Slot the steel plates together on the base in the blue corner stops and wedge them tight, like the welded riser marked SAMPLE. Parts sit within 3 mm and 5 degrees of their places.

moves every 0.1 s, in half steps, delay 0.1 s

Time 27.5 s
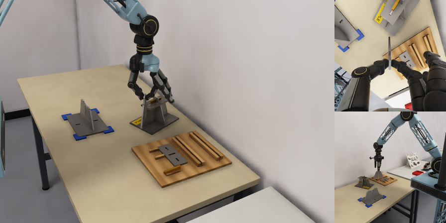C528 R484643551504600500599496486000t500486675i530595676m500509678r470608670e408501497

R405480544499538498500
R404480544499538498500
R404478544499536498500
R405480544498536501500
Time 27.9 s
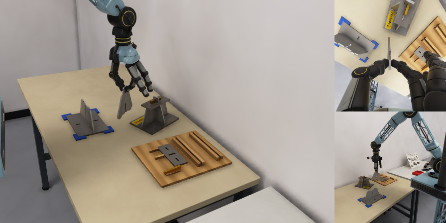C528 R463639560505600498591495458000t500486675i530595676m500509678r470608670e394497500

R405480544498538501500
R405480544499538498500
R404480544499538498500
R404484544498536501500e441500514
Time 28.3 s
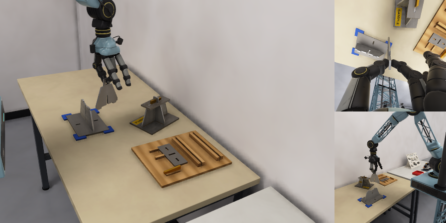C528 R442635569505600496575494435000t500486675i530595676m500509678r470608670e381495501

R408490545498536501500e445504517
R422504537500532500500
R446518526499522498500
R470522512500512500500
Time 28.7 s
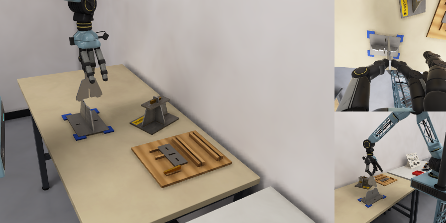C528 R423634578504600494555493417000t500486675i530595676m500509678r470608670e369496504

R490516506
R498508501
hold
hold
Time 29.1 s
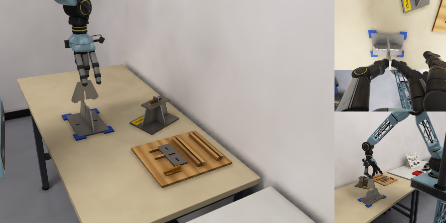C528 R419638580504600494551493414000t500486675i530595676m500509678r470608670e367498507

hold
hold
hold
hold
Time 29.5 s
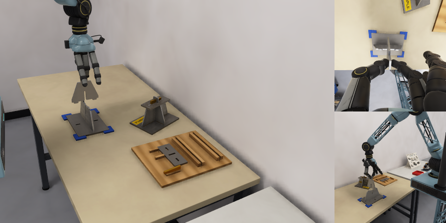C528 R419638580504600494551493414000t500486675i530595676m500509678r470608670e368498507

R501504497497500499500
R503512497493500498500
R503520497493500498500
R504526499
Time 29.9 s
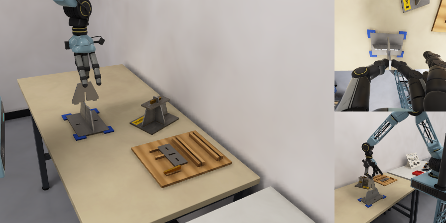C528 R419640579504600492551491414000t500486675i530595676m500509678r470608670e367499509

R501538497497500499500
R501548497
R500544500
R500530500
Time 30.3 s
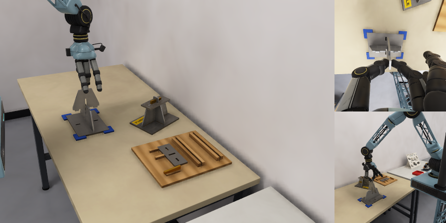C528 R420648579505599489551488415000t500486675i530595676m500509678r470608670e368503515

R499510498
hold
hold
hold
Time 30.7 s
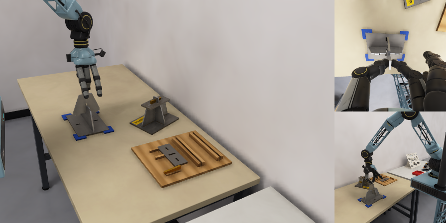C528 R419652579505599489551488415000t500486675i530595676m500509678r470608670e368505517

R502498499
hold
hold
hold
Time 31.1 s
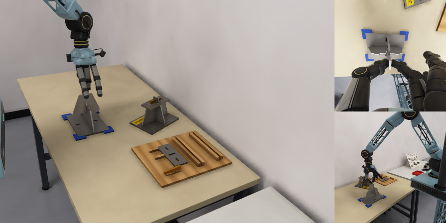C528 R420653579505599489551488415000t500486675i530595676m500509678r470608670e368505517

R499504498504500500500
R499510498505500502500
R501514497
R500520500503500501500
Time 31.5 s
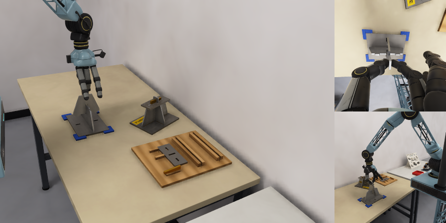C528 R420654579504600491551490414000t500486675i530595676m500509678r470608670e369505517

R500532500
R499540498
R500534500
R500522500
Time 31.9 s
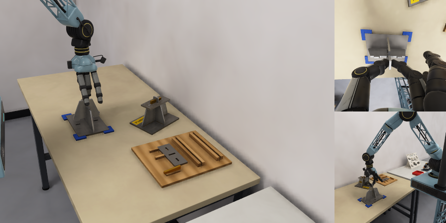C528 R420661579504600492551491414000t500486675i530595676m500509678r470608670e371507521

R500512500
R499508498
hold
R502504499
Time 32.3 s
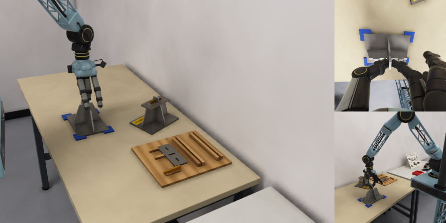C528 R420665579504600492551491414000t500487675i530595676m500509678r470608670e371509523

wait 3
R501502502497500497500
R499498503494498496500
R498500505
R500500504497500499500
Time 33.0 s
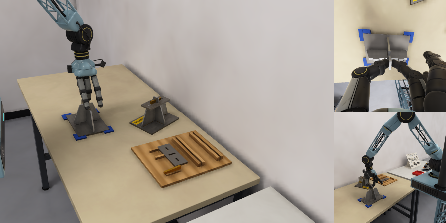C528 R419664580505599490551489415000t500487675i530595676m500509678r470608670e370510524

R499500503
hold
R499500498503500501500
R502500495505500502500
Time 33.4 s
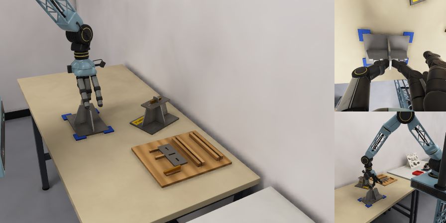C528 R419665580506599489551488415000t500487675i530595676m500510678r470608670e369511525

hold
hold
hold
hold
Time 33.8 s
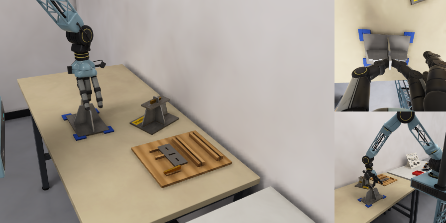C528 R420665579505599491551490415000t500487675i530595676m500509678r470608670e371510524

hold
R499502498t500509496m500484493
R499506498t500501500m500499500
Rt500499500m500501500
hold
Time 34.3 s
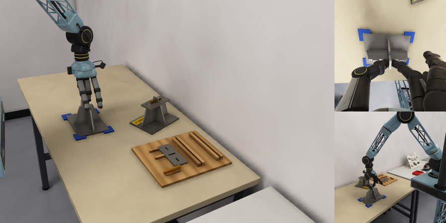C528 R419666579505599491551490415001t500486675i530595676m500510678r470608670e371510524

Rt500499499m500500499
Rm500501499
Rt500495500i500502499m500505500r500501499
R500498500t500493501i500515492m500508500r500508494
R500492500t500493501i500517491m500506500r500511492
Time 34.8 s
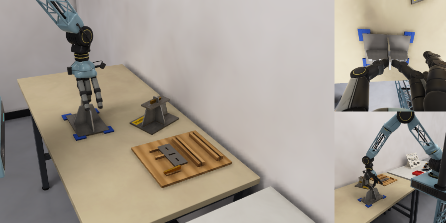C528 R419666579505599491551490415006t500483675i530595676m500513678r470608671e371510524

R500486500t500497501i500516490r500510492
R500480500t500500501i500515489r500506495
R502476499t500501500i500513490r500507494
R502472499r500509493
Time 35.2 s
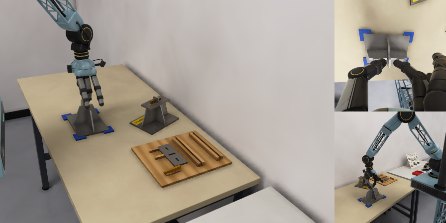C528 R419664579505600491551490415018t500478676i530615665m500519678r470616664e370509523

R500474500
R499484498t500501500
R499494498i500501499
hold
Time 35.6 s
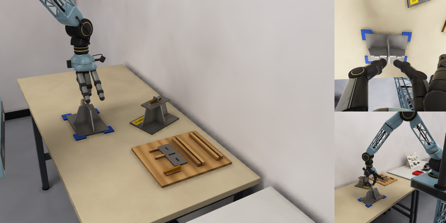C528 R420659579505600491551490415017t500479676i530624658m500519678r470624658e369507520

hold
Rt500496501i500499501m500503501r500499501
Rt500479506i500491507m500520505r500491507
Rt500458507i500479515m500538506r500479515
Rt500443502i500475517m500559501r500477516
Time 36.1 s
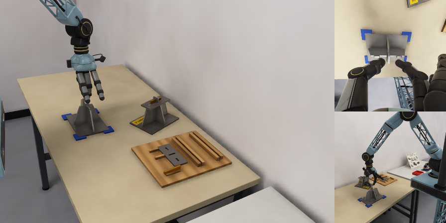C528 R420659579505599491551490415037t500469680i530619661m500530681r470619662e369507520

Rt500446495i500475514r500477513
Rt500466494m500534494r500483508
Rt500482494m500516495r500490504
Rt500490496
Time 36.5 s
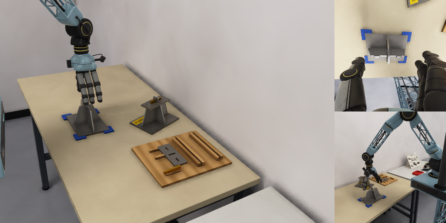C528 R420659579505599491551490415148t500414679i530592678m500585680r470593677e369507520

hold
R502492499t500500498i500496500m500498499r500496500
R505476496t500506500i500493500m500494500r500492500
R522464485497500499500t500510500i500490500m500491500r500490500
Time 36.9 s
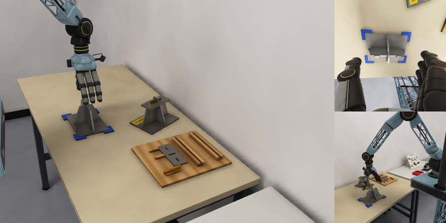C528 R420657579505599491551490415152t500409676i530588678m500588678r470588678e369506519

R550462468t500510500i500490500m500490500r500490500
R573476452495500498500t500510500i500490500m500490500r500490500
R587498442495500498500t500508500i500490500m500490500r500490500
R587516442494500496500t500507500i500490500m500490500r500490500
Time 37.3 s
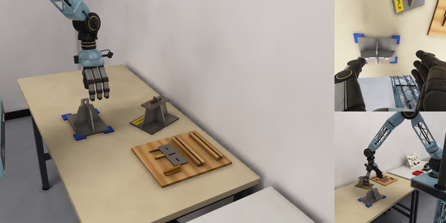C528 R432651571506599489551487415130t500422677i530575678m500575678r470575678e372503515

R587526442494500496500t500506500i500489500m500489500r500489500
R587528442494500496500t500506499i500489500m500489500r500489500
R588530440494500496500t500507499i500489500m500489500r500489500
R589530442494500496500t500508500i500489500m500489500r500489500
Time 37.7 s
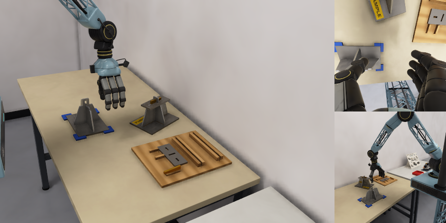C528 R451657559509598485551483416110t500429676i530562678m500562678r470562678e381506517

R587530442494500496500t500509500i500489500m500489500r500489500
R587528442494500496500t500510500i500489500m500489500r500489500
R586528440496500495500t500510500i500495500m500495500r500495500
R586528440496500495500t500510500i500495500m500495500r500496500
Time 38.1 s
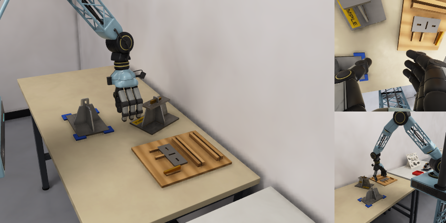C528 R470663547511598481551478417087t500439676i530549678m500549678r470549678e392511520

R586530440494500496500t500510500
R587528442494500496500t500504500i500500499m500500499r500499500
R587528442496500495500t500503499i500496499m500496499r500496499
R587528442496500495500t500501500i500499500m500499500r500499500
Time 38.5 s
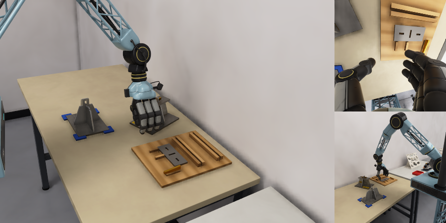C528 R489670535513596477550473418076t500447676i530546678m500546678r470547678e405517522

R587530442496500495500t500504500
R587532442494500496500t500504500i500499500m500499500r500499500
R587530442494500496500t500510499i500495500m500495500r500495500
R580526447496500495500t500502500i500501500m500501500r500501500
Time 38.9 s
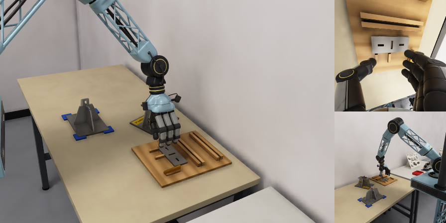C528 R508676522515595473549469419071t500451676i530544678m500544678r470545678e418526522

R566522455496500495500r500501500
R547514466m500503500
R529508480r500501500
R515504488
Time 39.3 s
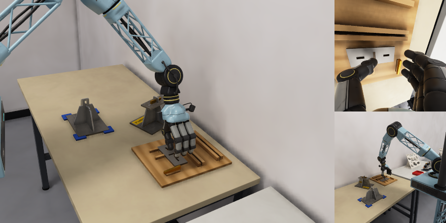C528 R521680514517594471548466419069t500453676i530545678m500545678r470545678e428533521

hold
R501500502
hold
hold
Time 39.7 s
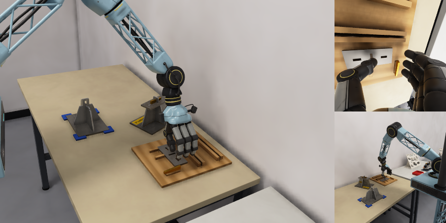C528 R522681513517594471548466419070t500452676i530545678m500545678r470545678e430534521

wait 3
R502508499
R503516501
R503518501
R501512502
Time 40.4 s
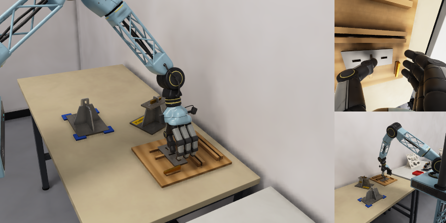C528 R522683513517594471548466419070t500452676i530545678m500545678r470545678e430535521

R500510500
R500510500
hold
hold
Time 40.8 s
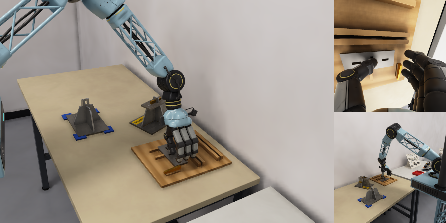C528 R522685513517594471548466419069t500453676i530545678m500545678r470545678e431536522

hold
R506504500
R513502501497500499500t500498500
R519502503
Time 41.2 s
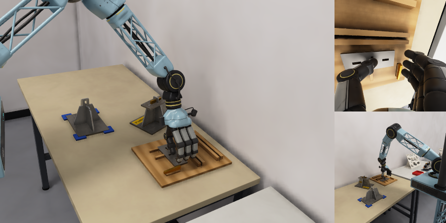C528 R523685514517594472549467419069t500453676i530545678m500545678r470545678e432536522

R520500507t500498500
R523500508
R519500505
R512500504t500498501
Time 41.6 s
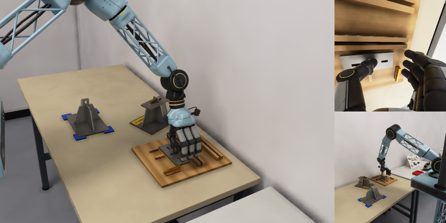C528 R526685515517594471549466420070t500452676i530545678m500545678r470545678e433538522

R507500502
hold
hold
hold
R495502498
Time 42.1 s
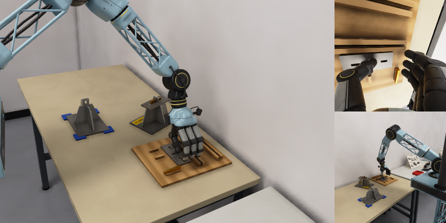C528 R528684515517594471549466420071t500451676i530545678m500545678r470545678e434539522

R488502492t500500499
R499502475
R516500459
R528502446t500503500
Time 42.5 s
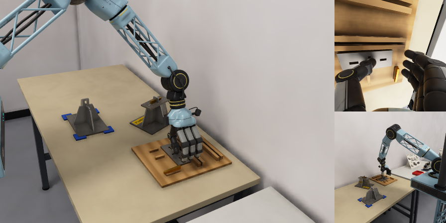C528 R527684513518594471549466419075t500448676i530545678m500545678r470545678e433538522

R530502441
R532504440t500510501
R532504440t500511500
R534502439t500512500
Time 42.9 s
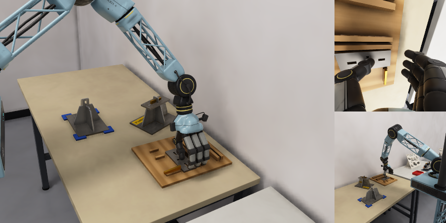C528 R533684503517594472549467419077t500445676i530545678m500545678r470545678e439537516

R534504439t500513500
R534504439t500513500
R531502443t500512500
R533502442t500511499
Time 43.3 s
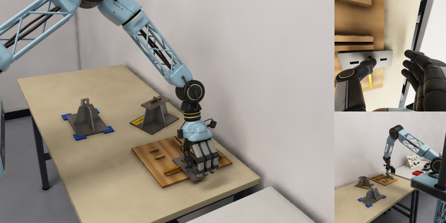C528 R540684491517594472549467419071t500451676i530546678m500545678r470545678e445538510

R533504442t500509499
R532504444
R529506448t500504499e528506467
R524504458t500496500e524504469
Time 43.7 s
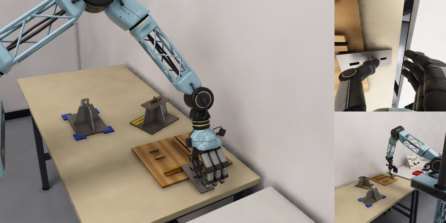C528 R547685479517594471548466419062t500460675i530546678m500545678r470545678e451540504

R519502467t500493500e517504478
R510502481e509504490
Rt500495500e503502497
hold
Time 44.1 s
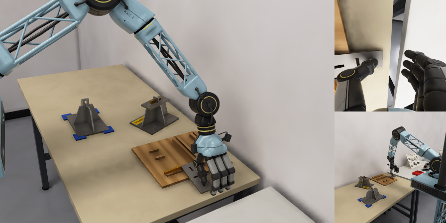C528 R550686474518594471548466420068t500455675i530546678m500545678r470545678e455540499

hold
Rt500498501
R500500500t500498501
hold
R500502500t500497501
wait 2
R495496509
R490490519t500497500
R483488528
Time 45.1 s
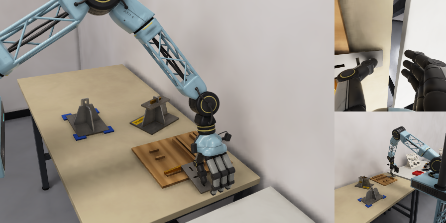C528 R550685474518594471548466419070t500453676i530546678m500545678r470545678e454540499

R479492530500502500500t500500499
R482498524
R488504518t500501500
R495510510t500501500
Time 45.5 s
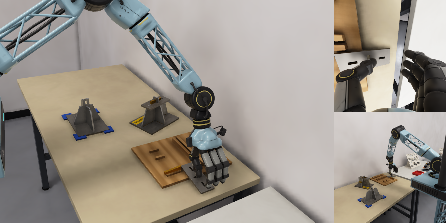C528 R546684480517594471548466419071t500451676i530546678m500545678r470545678e451538503

R499512503
R500508500
hold
hold
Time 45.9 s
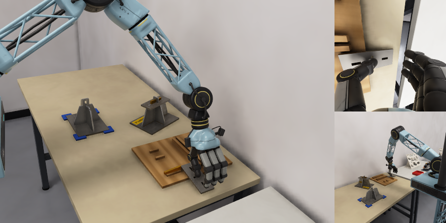C528 R545685482517594471548466419069t500454676i530546678m500545678r470545678e451539504

Rt500498500
hold
Rt500497501
hold
Rt500496501
hold
R503504492
R507504484t500496500
